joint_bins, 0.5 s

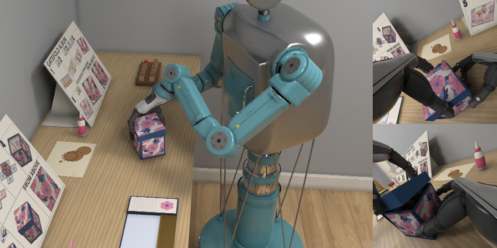R joints -2 21 -8 104 83 -40 9, 436 -110 38, 4 94 -34, 100 -4 0, 56, tips 18 -5 125, 21 95 127, 6 38 105. L joints 50 -1 -62 105 10 -105 68, 439 -67 110, -6 -9 -99, -100 1 6, 93, tips 15 10 124, 21 -98 124, 4 -99 125. Torso joints 299. Base. Camera 857 1322 1040, -32 -78 -54, -93 36 3

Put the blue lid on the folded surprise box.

128 128 128 128 128 128 128 139 128 128 128 128 128 128 128 128 128 150 126 88 120 126 121 152 209 128 128 128 128 128 128 128 128 128 128 128 128 128
